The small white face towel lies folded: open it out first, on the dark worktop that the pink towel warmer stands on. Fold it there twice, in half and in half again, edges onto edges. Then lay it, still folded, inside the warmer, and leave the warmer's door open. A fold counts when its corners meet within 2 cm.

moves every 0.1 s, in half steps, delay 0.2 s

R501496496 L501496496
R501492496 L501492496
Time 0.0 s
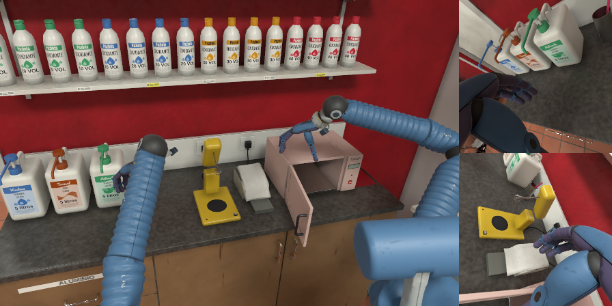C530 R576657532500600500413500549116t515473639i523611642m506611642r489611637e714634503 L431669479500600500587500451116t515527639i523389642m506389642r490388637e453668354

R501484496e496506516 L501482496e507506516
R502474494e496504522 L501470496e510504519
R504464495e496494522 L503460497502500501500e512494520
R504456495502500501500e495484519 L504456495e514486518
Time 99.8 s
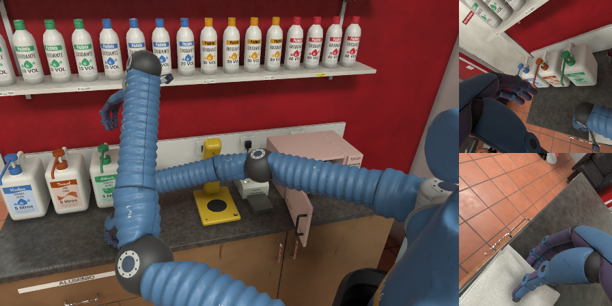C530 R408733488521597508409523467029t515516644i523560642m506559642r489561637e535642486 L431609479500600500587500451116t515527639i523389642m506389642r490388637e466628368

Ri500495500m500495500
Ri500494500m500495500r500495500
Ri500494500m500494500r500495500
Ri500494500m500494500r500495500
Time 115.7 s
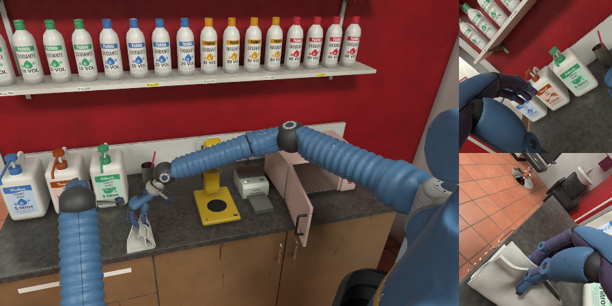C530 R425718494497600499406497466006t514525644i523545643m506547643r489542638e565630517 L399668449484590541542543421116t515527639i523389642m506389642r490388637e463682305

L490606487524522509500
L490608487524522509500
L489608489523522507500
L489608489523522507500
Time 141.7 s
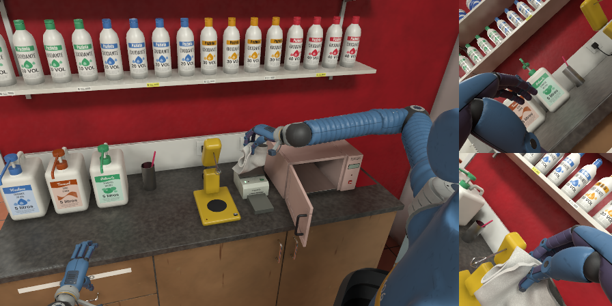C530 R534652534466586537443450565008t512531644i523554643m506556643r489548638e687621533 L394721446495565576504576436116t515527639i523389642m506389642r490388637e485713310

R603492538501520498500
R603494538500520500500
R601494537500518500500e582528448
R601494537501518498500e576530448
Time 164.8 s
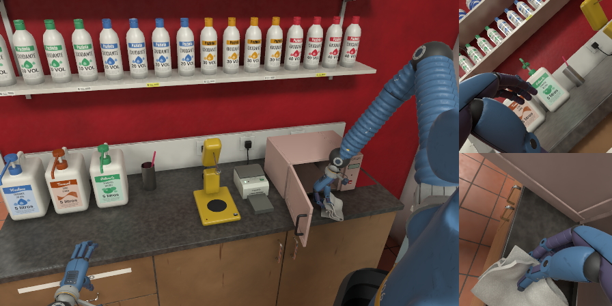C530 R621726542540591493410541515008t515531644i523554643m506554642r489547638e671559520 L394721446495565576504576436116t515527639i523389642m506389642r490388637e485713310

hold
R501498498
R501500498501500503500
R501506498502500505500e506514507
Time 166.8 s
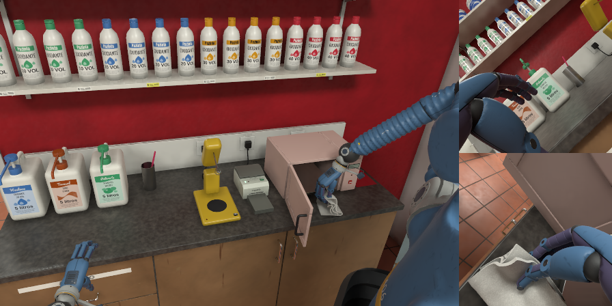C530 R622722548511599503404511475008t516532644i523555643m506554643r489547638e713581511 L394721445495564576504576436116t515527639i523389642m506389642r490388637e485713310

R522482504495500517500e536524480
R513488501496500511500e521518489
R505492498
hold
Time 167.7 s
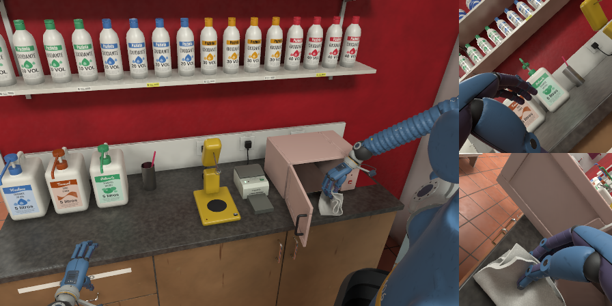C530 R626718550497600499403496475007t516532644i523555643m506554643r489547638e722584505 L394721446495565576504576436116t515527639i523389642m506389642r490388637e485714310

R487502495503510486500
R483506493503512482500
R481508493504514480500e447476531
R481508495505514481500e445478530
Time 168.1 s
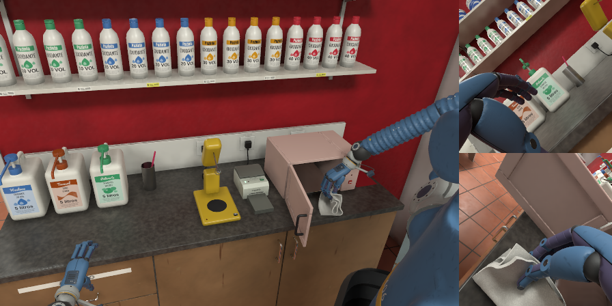C530 R625719549504600500402504480008t516532644i523555643m506554643r489547638e715579508 L394721446495565576504576436116t515527639i523389642m506389642r490388637e485714310

R483506495504512484500e439474530
R487508495501510486500e433474530
R489508496501508487500e433476528
R487510495502508488500e433480528
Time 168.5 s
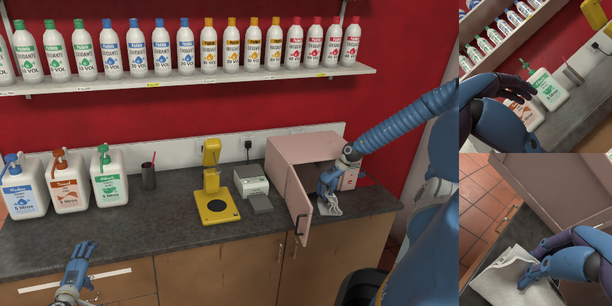C530 R622722549517599502402517489008t515531644i523554643m506554643r489547638e702572514 L394722446495565576504576436116t515527639i523389642m506389642r490388637e485713310

R489508496502508488500e434482526
R489508496502506490500e433482523
R491506495501504492500e445488519
R495502496500504494500e462496515
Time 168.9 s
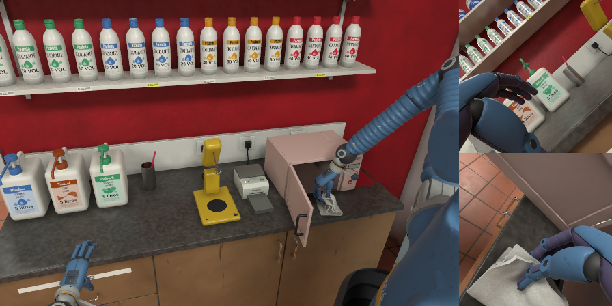C530 R620725549526597501404526495008t515531644i523554643m506554642r489547638e688567518 L393721446495565576504576436116t515527639i523389642m506389642r490388637e485713310

hold
hold
R501498496
hold
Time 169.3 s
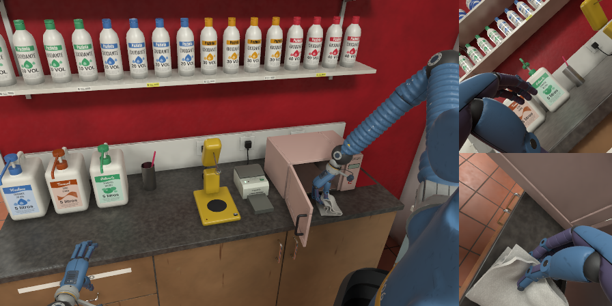C530 R619726548530596501405530497008t515531644i523554643m506554642r489547638e684565519 L393721446495565576504576436116t515527639i523389642m506389642r490388637e485713310

hold
hold
Rt500507500i499496498m500499499r500505500
Rt500494501i500506499m500508500r500510500
Rt500484500i500513499m500514499r501515499
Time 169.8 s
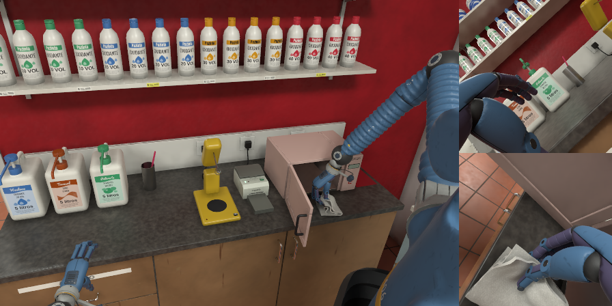C530 R619726548529596501404529497008t515531644i523554643m506554642r489547638e684566520 L393722446495565576504576436116t515527639i523389642m506389642r490388637e485713310

Rt500482500i500514499m500514499r500518500
Rt500485500i500511500r500511500
Rt500495500i500504500m500503500r500508500
hold
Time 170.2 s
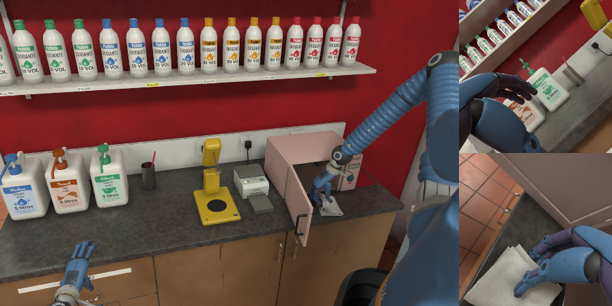C530 R619726548529596501404529497037t515516644i523568642m506568642r490565637e684566520 L394721446495565576504576436116t515527639i523389642m506389642r490388637e485713310

Ri500499500
R499496497t500501500
hold
R499496497
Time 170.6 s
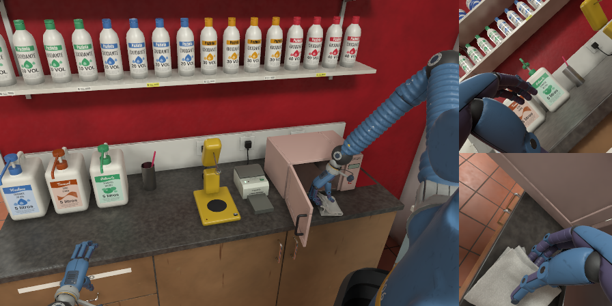C530 R619726548529596501404529497042t515513644i523570642m506570642r490570637e683566520 L394721446495565576504576436116t515527639i523389642m506389642r490388637e485713310

R499496497
hold
R497494497
R497494497499500502500
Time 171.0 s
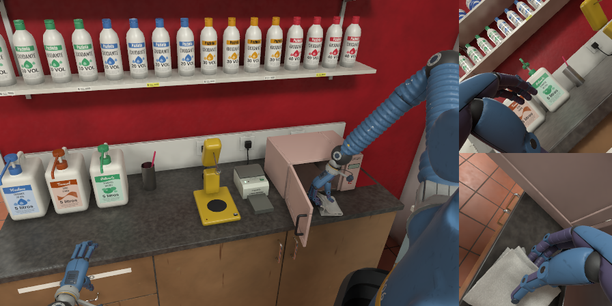C530 R618726548529596501404529497041t515513644i523569642m506570642r490570637e683566520 L394722446495565576504576436116t515527639i523389642m506389642r490388637e485713310

R494494498500500504500
R490494498502500507500
R486492497500500511500
R484492498499500513500
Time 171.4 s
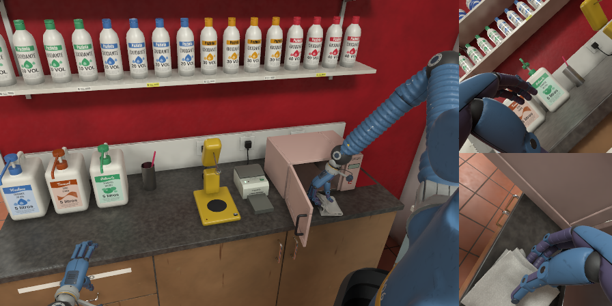C530 R617726548528596501404528497041t515513644i523569642m506570642r490570637e685567520 L394721446495565576504576436116t515527639i523389642m506389642r490388637e485713310

R484492498499500513500
R486494497501500509500
R491494496500500506500
R495496496
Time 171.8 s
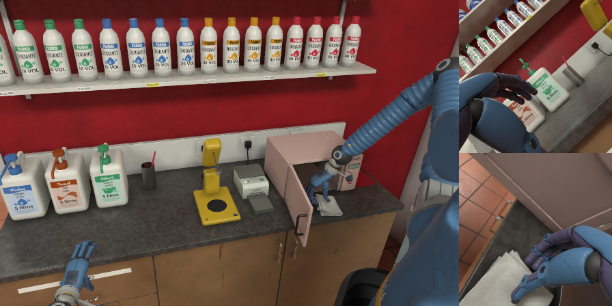C530 R613725548519598500402519497041t515513644i523569642m506570642r490570637e693572519 L394721446495565576504576436116t515527639i523389642m506389642r490388637e485713310

hold
hold
hold
R503492497502504505500t500496499i500504500m500504500r500504500
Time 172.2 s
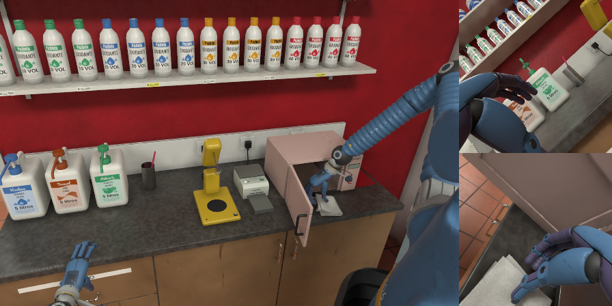C530 R612725548518598500402518497041t515513644i523569642m506570642r490570637e694573519 L394722446495565576504576436116t515527639i523389642m506389642r490388637e485713310

R507486494503510510500t500493499i500507500m500507500r500507500
R511480489501516513500t500490499i500510500m500510501r500510500
R512476485502522518500t500488498i500511500m500510500r500511500
R515476484502526522500m500508500 L501496498
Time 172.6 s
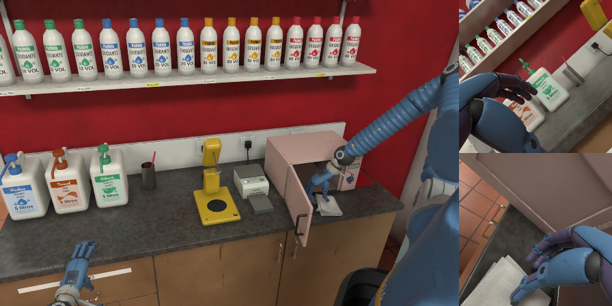C530 R613723547512599500401512504054t515508644i523576642m506576642r490577637e699573516 L394721446495565576504576436116t515527639i523389642m506389642r490388637e485713310

R516478481504526523500
R514484480507526522500
R512488481509528521500
R512492481511528521500
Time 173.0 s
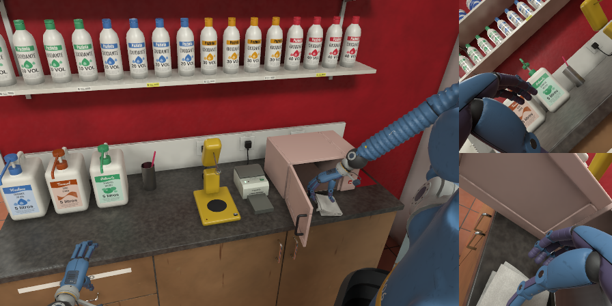C530 R615719544496600502403495523068t515501643i523584642m506584642r490584637e715576508 L394721446495564576504576436116t515527639i523389642m506389642r490388637e485713310

R512494481514528520500 L501498498
R511496478514528520500 L501496496
R511498476514528520500
R511498476513528522500
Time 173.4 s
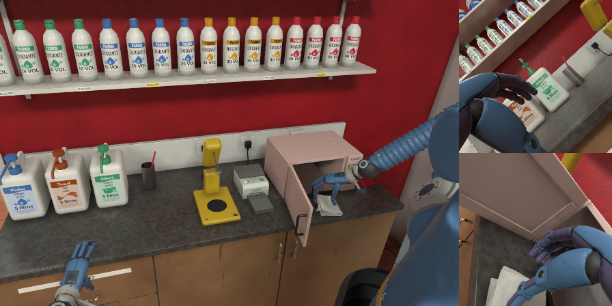C530 R616719542484598511410481539068t515501643i523584642m506584642r490584637e724582502 L394722446495565576504576436116t515527639i523389642m506389642r490388637e485713310

R511500478513528522500
R511500478514530520500
R511502478514530520500
R509504478514528520500e513546501
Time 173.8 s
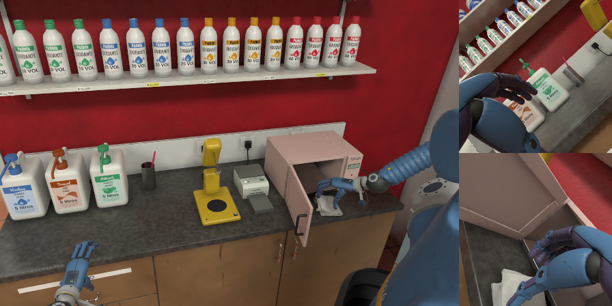C530 R618719538471592526426461555068t515501643i523584642m506584642r490584637e735592495 L394721446495565576504576436116t515527639i523389642m506389642r490388637e485713310

R509506478514528520500
R508510473517528517500
R511514472520530514500
R509520471519530512500
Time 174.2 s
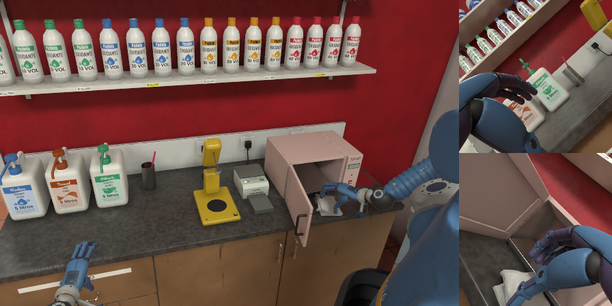C530 R619720534465584542446446564068t515501643i523584642m506584642r490584637e737601496 L394721446495565576504576436116t515527639i523389642m506389642r490388637e485713310

R508524473520530510500
R508526473520530510500
R508524475520528510500
R506520479517522507500e426552568
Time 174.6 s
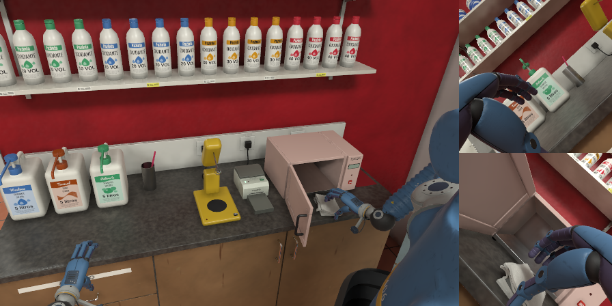C530 R621725530469574560466432565069t515501643i523584642m506584642r490584637e728614507 L394721446495565576504576436116t515527639i523389642m506389642r490388637e485713310

R504514484511516504500e437538553
hold
R500502496503504499500
hold
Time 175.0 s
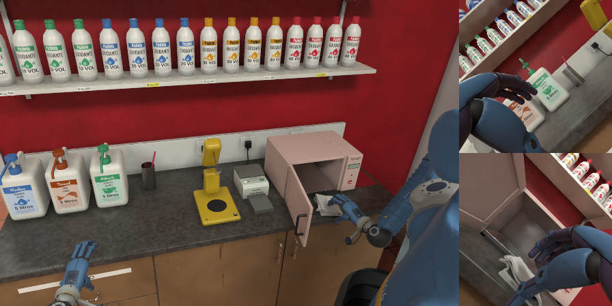C530 R623728528473567569476426563068t515501643i523584642m506584642r490584637e718621516 L394722446495565576504576436116t515527639i523389642m506389642r490388637e485713310

hold
R501496498
hold
Rt500501500i500499500m500499500r500499500
R500492500498496499500t500505501i500495500m500496500r500496500
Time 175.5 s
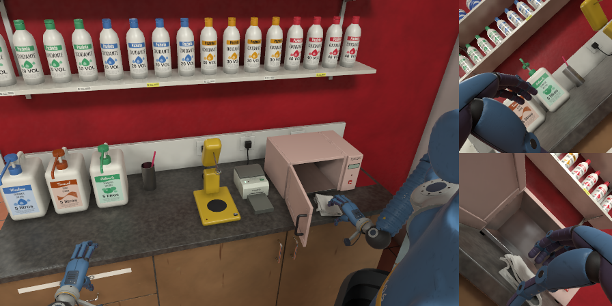C530 R623728528474567570476426563068t515501643i523584642m506584642r490584637e716622518 L394721446495565576504576436116t515527639i523389642m506389642r490388637e485714310

R499486504494492498500t500508501i500492500m500492500r500492500
R499478508490484494500t499510501i500490500m500490500r500490500
R498470512484476492500t499511501i500489500m500489500r500489500
R496464516480472490500t500505500i500495500m500490500r500495500
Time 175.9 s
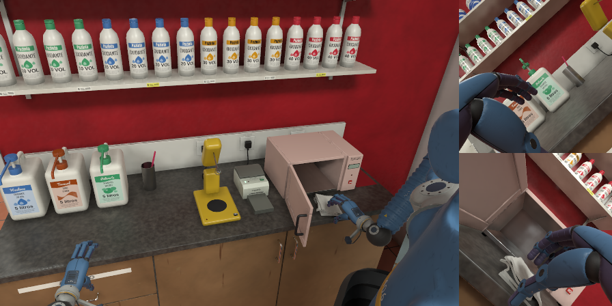C530 R622726529472570565471429564054t515508644i523576642m506577642r490577637e721617513 L394721446495565576504576436116t515527639i523389642m506389642r490388637e485714310

R494462515480470490500t500505500i500495500m500495500r500495500
R493466519481468488500t500501500i500499500m500501500r500497500
R491470522479468488500t500506501i499495499m499500500
R491476522480470486500t500501500i500498500m500498500
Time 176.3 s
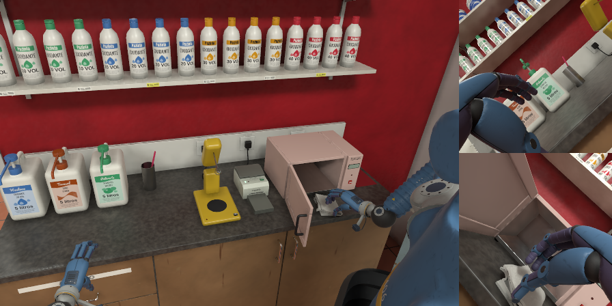C530 R620721531467579551455439565038t515515644i523569642m506568642r490570637e731606503 L394721445495564576504576436116t515527639i523389642m506389642r490388637e485714310

R490480520482472480500t500503500m500498500
R490486520485472479500t500498499m500499500
R488488519485472477500t500498500
R488490521485474477500
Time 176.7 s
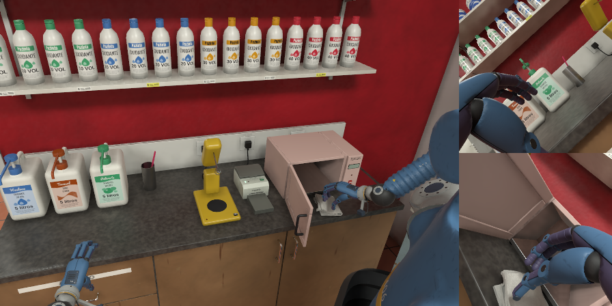C530 R618718536470590531432457559034t515518644i523567642m506567642r490568637e735592495 L394721446495565576504576436116t515527639i523389642m506389642r490388637e485714310

R486490520485474477500
R487492523485474477500
R488494521485474477500
R486496518486476480500
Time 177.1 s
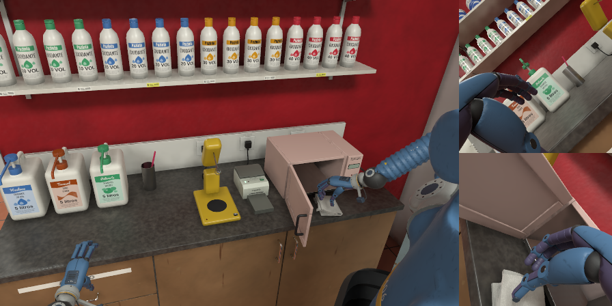C530 R616718540482597516416476548036t515516645i523567642m506567642r490568637e727583499 L394721446495565576504576436116t515527639i523389642m506389642r490388637e485714310

R488496515488478482500
R490496513489480483500
R490498513489480483500
R489500513489480483500
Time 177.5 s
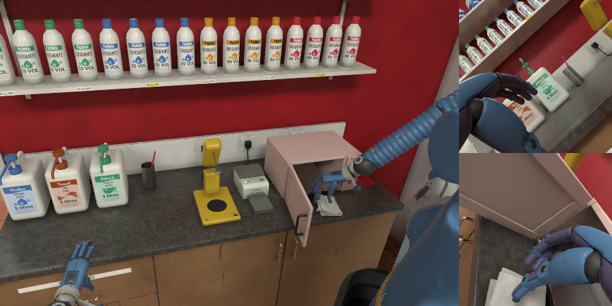C530 R614718543493600506407491536036t515516645i523567642m506567642r490568637e717575505 L394722446495565576504576436116t515527639i523389642m506389642r490388637e485714310

R491502512490482481500
R492506510495484481500
R490508509496486481500
R490512509497486480500e405480536
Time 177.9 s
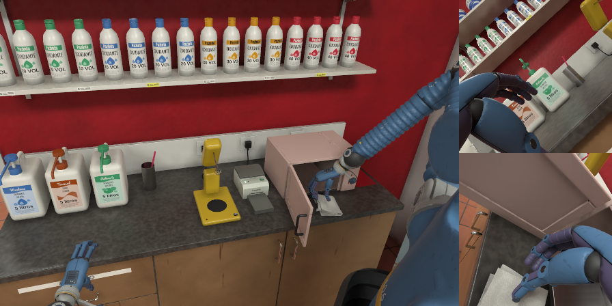C530 R613719546508600499403508522036t515516645i523567642m506567642r490568637e695564513 L394722446495565576504576436116t515527639i523389642m506389642r490388637e485714310

R490514509496484477500e396484535
R490518509497484475500e393490533
R492520505497486480500e409500529
R495518502497490486500e433508523
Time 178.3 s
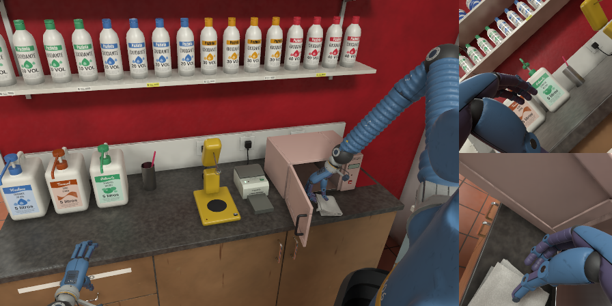C530 R611723548524597498404524511036t515516645i523567642m506567642r490568637e674560520 L394722446495565576504576436116t515527639i523389642m506389642r490388637e485714310

R500514500
R505514498501498498500
R505508498
R503502497
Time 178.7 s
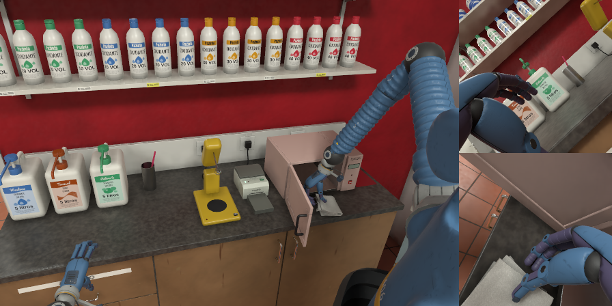C530 R611727549531595498405531506036t515516645i523567642m506567642r490568637e666561522 L394722446495565576504576436116t515527639i523389642m506389642r490388637e485714310

hold
R501498498
hold
hold
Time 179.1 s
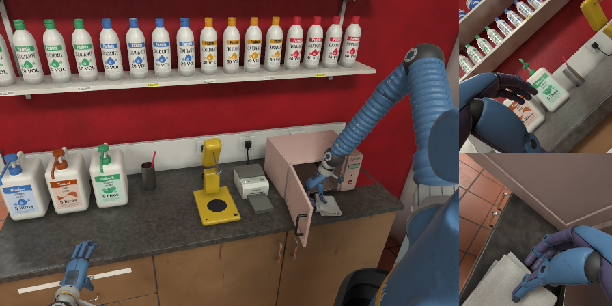C530 R611728549531595498405531506036t515516645i523567642m506567642r490568637e665562523 L394721446495565576504576436116t515527639i523389642m506389642r490388637e485714310

hold
R501494496
R503494497
R506494496
R510494497
R510492495
